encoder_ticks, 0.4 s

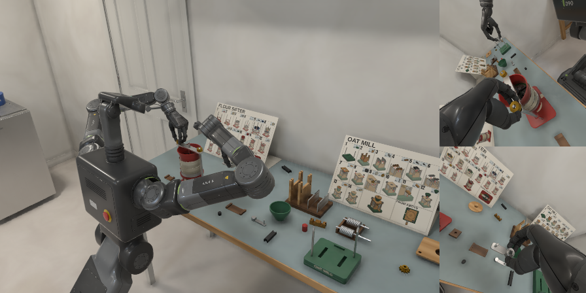R joints 131 58 -96 130 -94 87 -106, 395 -199 282, 0 -1 -100, 100 -4 0, 15, tips 15 32 124, 24 62 125, 7 62 125, -10 43 56, -22 42 51. L joints 119 55 -103 95 135 -72 -54, 446 197 244, 0 -2 -100, 0 100 -2, 20, tips 16 -29 124, 24 -63 126, 7 -64 126, -10 -43 56, -22 -41 51. Torso joints 259. Base. Camera -493 -1055 991, 62 64 -46, 70 -71 -6
3539,2704,955,3523,974,3036,841,15,15,32,124,24,62,125,7,62,125,-10,43,56,-22,42,51,3401,2675,875,3132,3583,1225,1439,20,16,-29,124,24,-63,126,7,-64,126,-10,-43,56,-22,-41,51,259,0,0,2048

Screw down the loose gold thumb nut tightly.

3539,2703,954,3523,974,3036,841,0,17,44,121,22,56,123,6,56,123,-10,43,55,-22,42,51,3392,2661,882,3109,3593,1197,1407,21,16,-28,124,24,-64,126,7,-65,126,-10,-43,56,-21,-42,51,259,0,0,2048
